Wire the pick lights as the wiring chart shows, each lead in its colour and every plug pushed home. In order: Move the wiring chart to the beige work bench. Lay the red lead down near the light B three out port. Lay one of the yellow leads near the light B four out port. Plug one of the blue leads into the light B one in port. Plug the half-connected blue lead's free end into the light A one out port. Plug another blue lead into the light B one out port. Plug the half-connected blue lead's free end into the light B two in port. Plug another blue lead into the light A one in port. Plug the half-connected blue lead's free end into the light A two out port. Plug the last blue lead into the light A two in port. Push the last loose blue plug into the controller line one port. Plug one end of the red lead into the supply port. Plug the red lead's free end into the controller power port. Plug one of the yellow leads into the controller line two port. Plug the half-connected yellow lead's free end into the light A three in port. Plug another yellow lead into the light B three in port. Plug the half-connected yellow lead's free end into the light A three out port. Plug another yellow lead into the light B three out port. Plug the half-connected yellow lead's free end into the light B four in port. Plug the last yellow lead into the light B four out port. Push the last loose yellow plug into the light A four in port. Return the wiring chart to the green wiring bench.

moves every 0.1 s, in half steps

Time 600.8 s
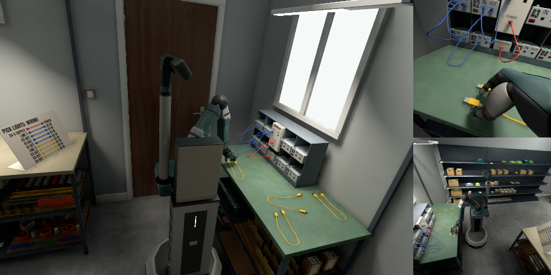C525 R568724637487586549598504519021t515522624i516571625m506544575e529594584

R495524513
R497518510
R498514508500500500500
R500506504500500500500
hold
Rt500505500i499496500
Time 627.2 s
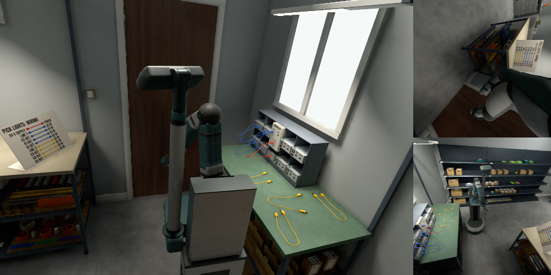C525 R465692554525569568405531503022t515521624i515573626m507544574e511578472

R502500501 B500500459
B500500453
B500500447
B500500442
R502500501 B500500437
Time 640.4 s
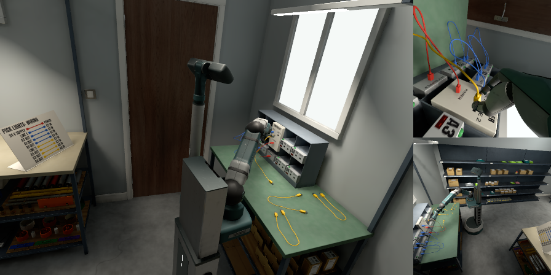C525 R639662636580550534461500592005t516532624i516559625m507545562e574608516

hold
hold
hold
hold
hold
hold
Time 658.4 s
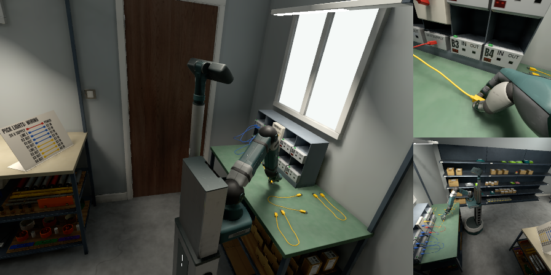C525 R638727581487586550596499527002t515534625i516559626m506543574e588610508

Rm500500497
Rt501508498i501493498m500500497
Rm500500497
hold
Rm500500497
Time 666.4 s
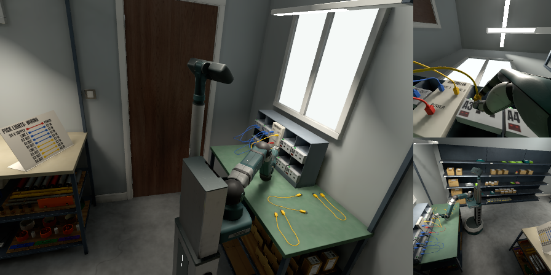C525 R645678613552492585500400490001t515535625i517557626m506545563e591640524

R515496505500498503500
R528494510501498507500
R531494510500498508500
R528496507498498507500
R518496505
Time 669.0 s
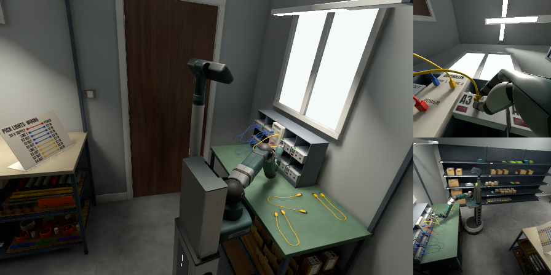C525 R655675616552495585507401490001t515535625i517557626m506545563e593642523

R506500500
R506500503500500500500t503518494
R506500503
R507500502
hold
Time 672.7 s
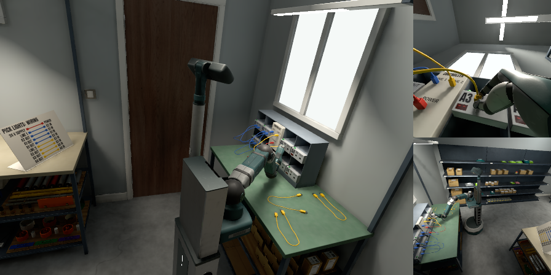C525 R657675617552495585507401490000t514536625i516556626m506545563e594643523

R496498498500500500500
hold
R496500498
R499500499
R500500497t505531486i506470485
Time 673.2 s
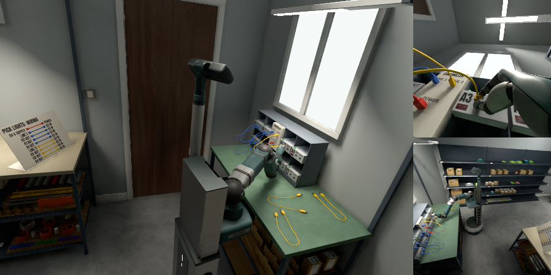C525 R657675617552495585506401490000t514536624i516556626m506545563e594643523

R499500499t502511497i502489497
Rt500499500i500501500
Rt500497500i499503500
Rt500495499i499504499
Rt501490499i499511498m500500502
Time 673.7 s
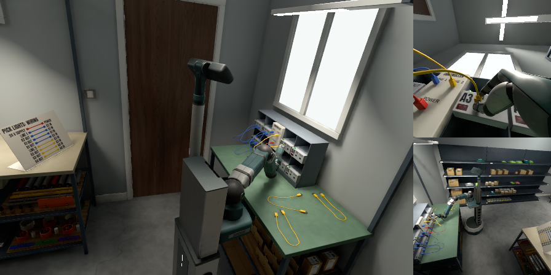C525 R656675617552495585507401490005t514532625i515560626m506545563e594643523

Rt501492500m500499507
Rt501495500i500506500m500499505
R500502497t501499500i500501501
R498502491m500499504
R494500484t500501500
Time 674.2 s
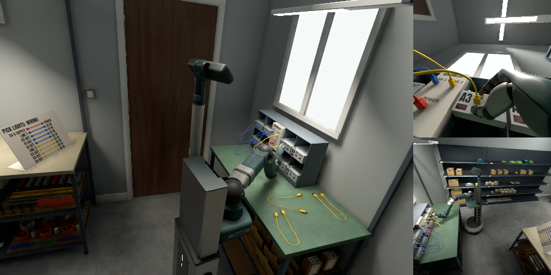C525 R656676616552495585507401490016t515525624i515569626m507543570e594643523

R487500471500502500500i500499500
R485502460m500500502
R481502449500502500500
R479502447500502500500m500501502
R484502458500502500500
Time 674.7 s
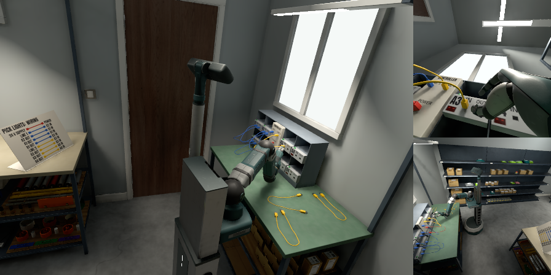C525 R651676604554495584507401490015t515526624i515568626m507543573e594635521

R491502475
hold
R499500499
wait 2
R487498482499500501500t500496500i500504500
R472496463496500504500
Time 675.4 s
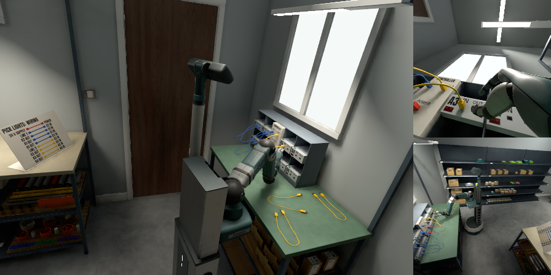C525 R649677601554496584507401491016t515525624i515569626m507543574e593632520

R460492447494500505500
R455490438493500504500
R451490437491500505500
R450490435493500507500
R448490434494500505500
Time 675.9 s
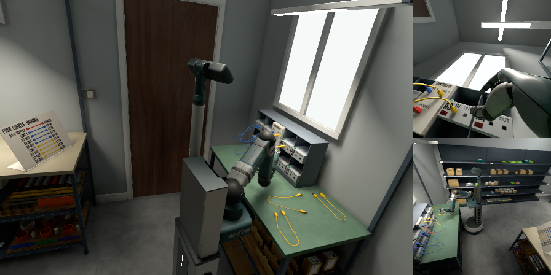C525 R638675586554504584512401497021t515522624i515572626m507543574e589617514

R450490435491500505500
R450490435491500505500
R451490437494500505500
R460492450494500505500
R471494465
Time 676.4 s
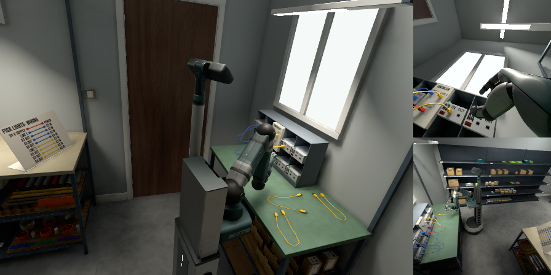C525 R624672567554514583518402505021t515522624i515572626m507543574e584606507

R483498478499500501500
R492500488499500501500
hold
hold
hold
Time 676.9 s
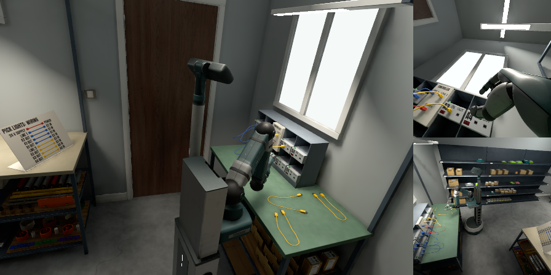C525 R622672564554515583518402506021t515522624i515572626m507543574e583604506

B496500500
B486500500
R496498498 B477500500
B477500500
B487500500
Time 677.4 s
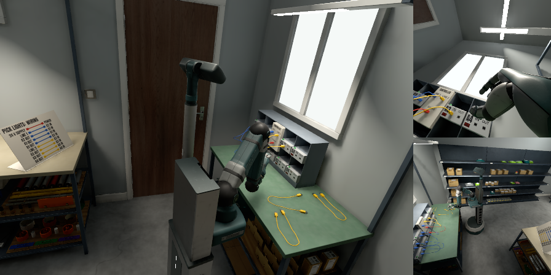C525 R613672560554515583518402506021t515522624i515572626m507543574e576604503

B497500504
B501500510
B501500518
B500500525
B500500533
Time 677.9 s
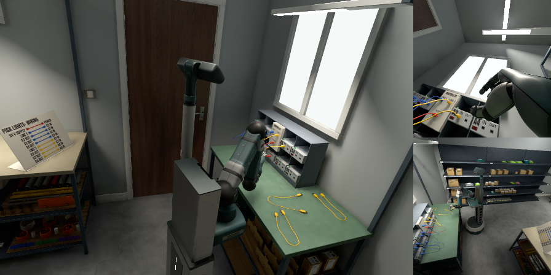C525 R607672566548515586518402507021t515522624i515572626m507543574e573604505

R500500500 B500500539
R498500501 B500500546
B500500552
B500500557
B500500562
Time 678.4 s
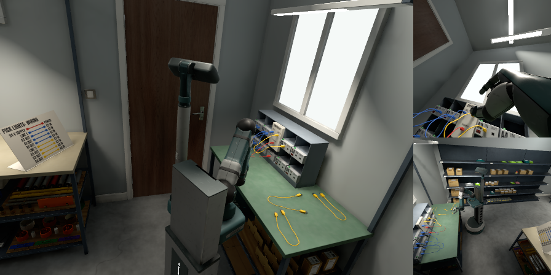C525 R582672580531515594516402510021t515522624i515572626m507543574e561605513

B500500567
R497500499 B500500571
B500500575
R498498501500500500500 B500500578
B500500580
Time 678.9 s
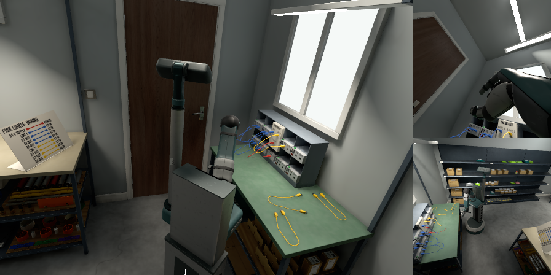C525 R546672590506515599513402514021t515522624i515572626m507543574e541604521

B500500581
B500500583
B500500584
B500500583
B500500582
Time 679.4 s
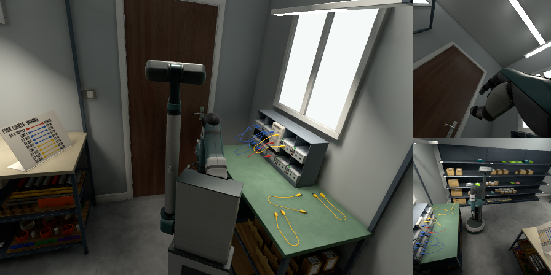C525 R500672590475515596508402517021t515522624i515572626m507543574e517604523

B500500581
B500500578
B500500575
B500500572
B500500568
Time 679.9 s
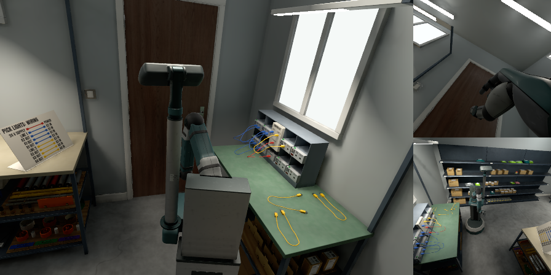C525 R456672576446515583502402519021t515522624i515572626m507543574e495604517

B500500563
R502500501 B500500557
B500500551
B500500546
B500500540
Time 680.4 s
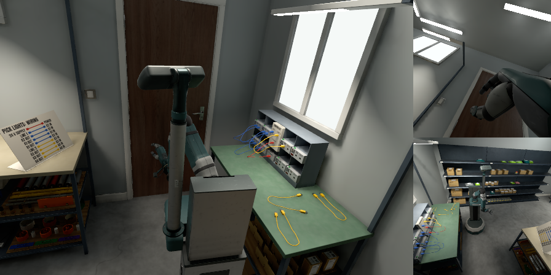C525 R431672560431515571498402519021t515522624i515572626m507543574e481604510

B500500533
B500500525
R502500501 B500500518
B500500511
R502500501 B498500505
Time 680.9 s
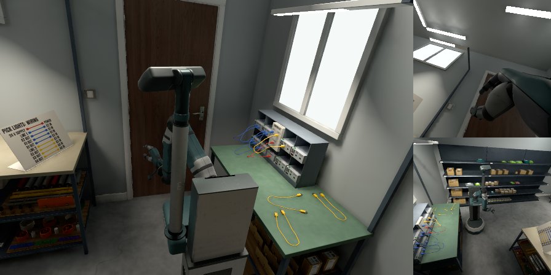C525 R423672553426515565497402519021t515522624i515572626m507543574e475604506

B489500501
B474500499
B460500499
B453500499
B454500499
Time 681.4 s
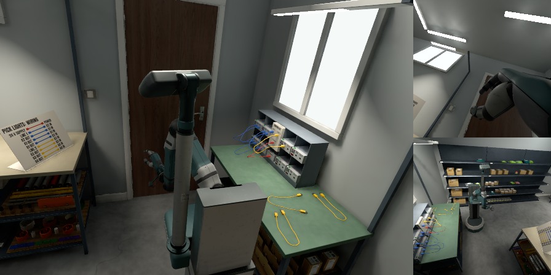C525 R428672538426515565497402519021t515522624i515572626m507543574e480604491

B463500500
B479500500
B493500498
B500500493
B501500486
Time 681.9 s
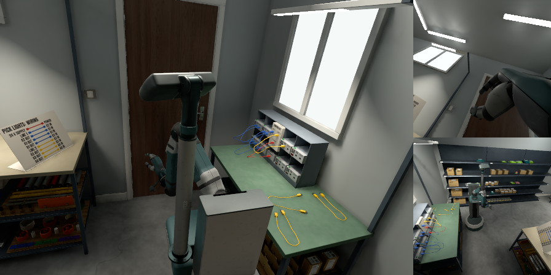C525 R432672530427515566497402519021t515522624i515572626m507543574e483604482

B500500478
R503500500500500500500 B500500471
B500500464
B500500457
B500500451
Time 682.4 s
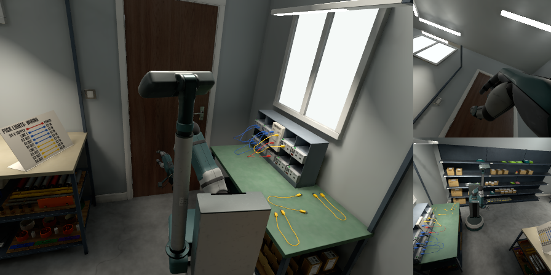C525 R448672541436515576500402519021t515522624i515572626m507543574e491604487

B500500445
B500500439
R502500501 B500500434
B500500430
B500500427
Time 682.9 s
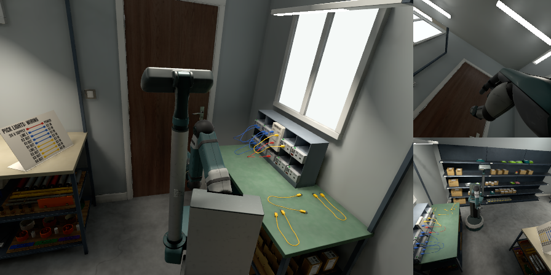C525 R480672558457515589505402519021t515522624i515572626m507543574e507604494

B500500423
B500500421
B500500419
R502500500 B500500418
B500500417
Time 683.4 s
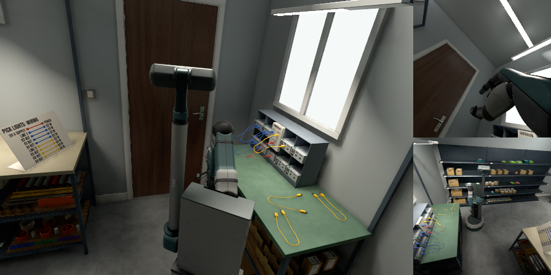C525 R524672567486515598510402517021t515522624i515572626m507543574e530605498

B500500416
R502498500500500500500 B500500417
B500500419
B500500421
B500500423
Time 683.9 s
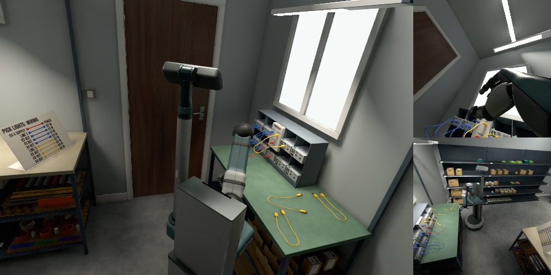C525 R569672562516515597515402513021t515522624i515572626m507543574e554604494

B500500427
R499500498 B500500432
B500500436
R500500500 B500500440
B500500446
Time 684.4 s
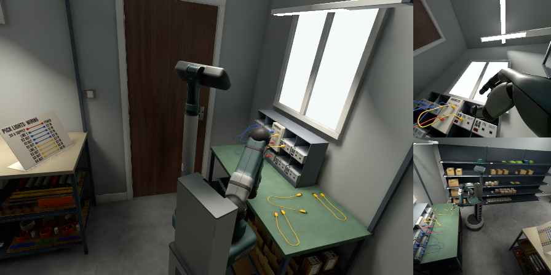C525 R602672549540515591517402509021t515522624i515572626m507543574e572604486

R500500500 B500500453
B500500459
B500500465
R500500500 B500500472
B500500480
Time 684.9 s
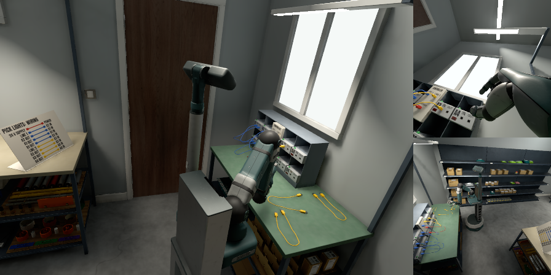C525 R619672538552515584518402506021t515522624i515572626m507543574e581604479

R498500501 B500500488
hold
B508500499
B520500500
B526500500
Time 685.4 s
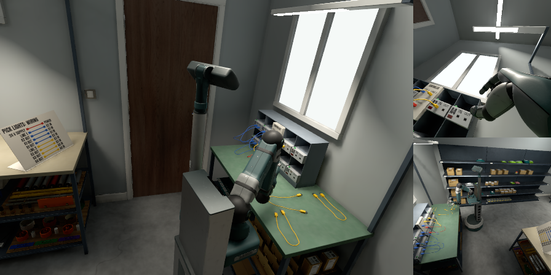C525 R625672539553515584518402506021t515522624i515572626m507543574e586604480

B522500501
hold
hold
hold
R500500500500500500500
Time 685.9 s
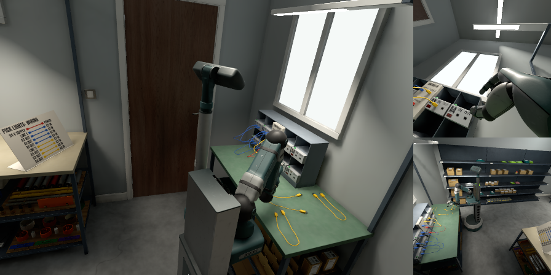C525 R629672541553515584518402506021t515522624i515572626m507543574e591604483

hold
hold
R512510505482508495500
R528522510461516489500
R535528512450520486500
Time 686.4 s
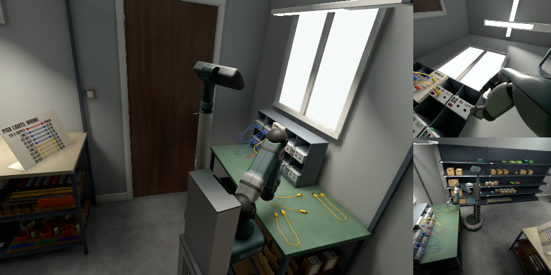C525 R633676542560527575514404523021t515522624i515572626m507543574e590602481

R537532512444518482500
R540536515437516481500
R543538513435514480500
R545538511432510480500
R545540511432506480500
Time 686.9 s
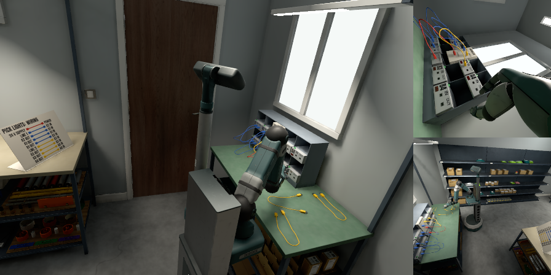C525 R644686545575547546504427568021t515522624i515572626m507543574e587597475

R543538513432500480500
R544540514430496481500
R546540513433492482500
R545542511434488483500
R542546511443486487500
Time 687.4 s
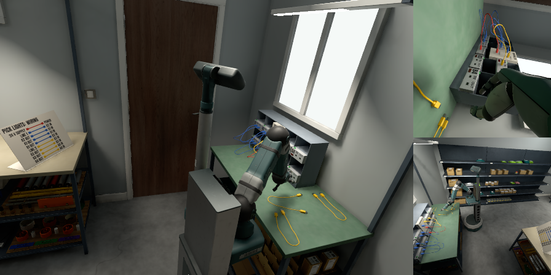C525 R657697547584552517491482598021t515522624i515572626m507543574e588597474

R536550508454488490500
R531556508468490494500
R525558507480494496500
R517554507490498498500
R510546505
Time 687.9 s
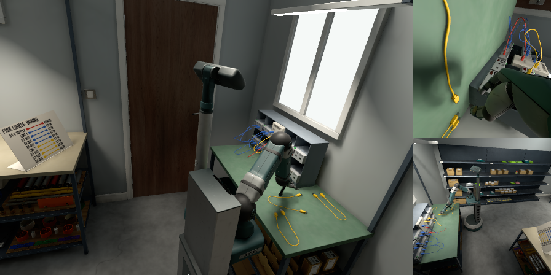C525 R665713549586550509483510598021t515522624i515572626m507543574e595605480

R504530502
R503516500
hold
hold
hold
R508508501500502500500
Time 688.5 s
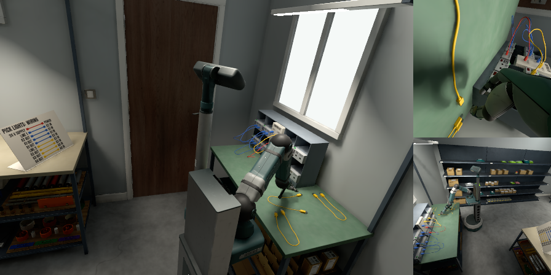C525 R666717549586550509483510598021t515522624i515572626m507543574e597609482

R518518500
R524528500500504500500
R527530500
R525530502500504500500
R523526501
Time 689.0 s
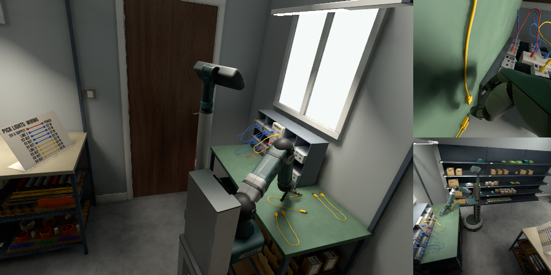C525 R671723549586550507486510598021t515522624i515572626m507543574e602615484

R518520500500502500500
R513518499500502500500
R508514501
R506512500
hold
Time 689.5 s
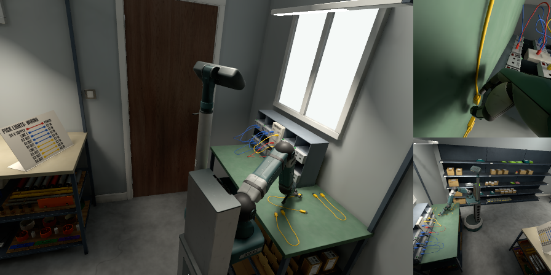C525 R675728550586551506488510599021t515522624i515572626m507543574e604620486

hold
Rt500505500i500494500
hold
Rt500505500i500494500
R501500499t500504500i500494500
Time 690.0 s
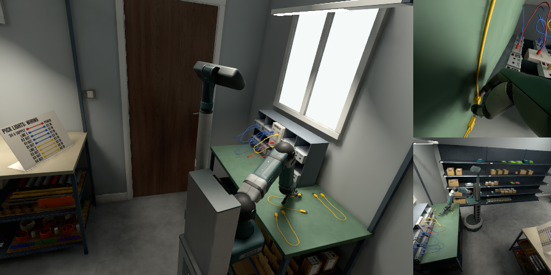C525 R675728550586551506488510599013t515527624i515566626m507543574e604620486

Rt500504500i500494500
Ri501493500
R500500500t500504500i501493500
Ri501493500
Rt500501500i500497499
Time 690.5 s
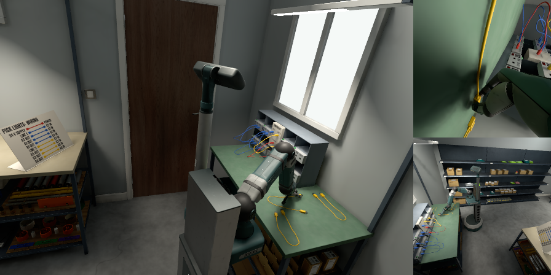C525 R676728550586551506488510599006t515530625i516559627m507543574e604620486

Rt501508498i502490496m500500499
Rt502516495i503484493m500500497
Rt501515495i502486494
Rt501509497i501492497m500500497
R500498500m500500497
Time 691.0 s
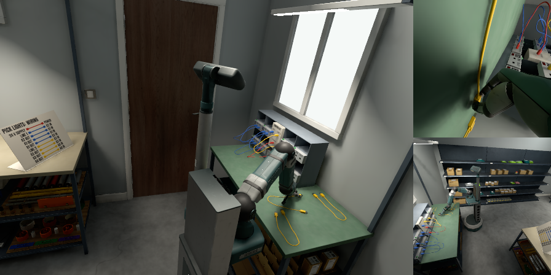C525 R676729549586551506488510599004t515531624i516558625m507544571e604620486

R500486500t501508498m500500497
R496470498m500500497
R489446496
R481424493500498500500m500500497
R472404490t501509498i502490497m500500497
